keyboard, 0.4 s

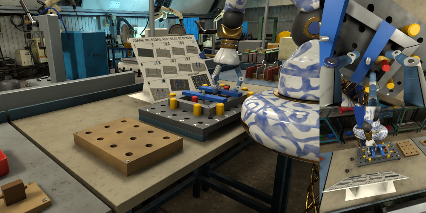R 232 218 930, -10 100 0, 73 7 68, 69, tips 0 -43 147, 36 21 146, -37 21 147. Base. Camera 298, -1 29 96, 100 2 0

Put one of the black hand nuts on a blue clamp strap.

> r30 x20 thumb 0 11 -2 index -11 -6 -2 middle 11 -7 -3
